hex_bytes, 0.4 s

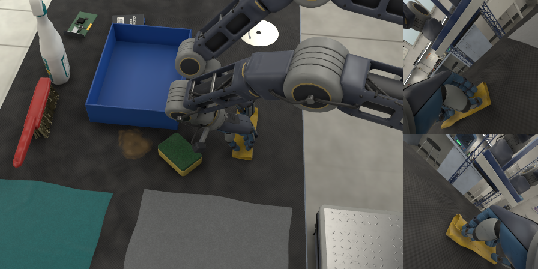R 125 932 759, 19 98 -3, 92 -19 -34, 0, tips 12 36 105, 17 41 105, 4 38 106, -11 39 102. L 112 934 656, 19 98 -2, -97 19 -13, 12, tips 13 -27 105, 18 -52 105, 4 -52 105, -11 -52 102. Camera 953, 1 80 59, 100 -1 0

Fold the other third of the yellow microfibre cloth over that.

7F97BB7A9800800800FFF800800800800800800800800800800800800800800800800800800DA1800800800800800800800800800800800800
